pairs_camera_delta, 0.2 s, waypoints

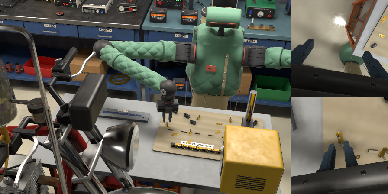R 117 121 1962, 1 79 61, 99 -8 8, 20. L 820 -10 1757, 1 80 61, -99 -7 11, 110. Base. Camera 1342, -1 -80 -60

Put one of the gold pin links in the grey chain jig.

R: position x=+2 y=+4 z=+6 rotation rx=+0.0 ry=+0.5 rz=+0.4 | L: position x=+0 y=+0 z=+0 | base forward=+0 left=+0 turn_left=+0.0
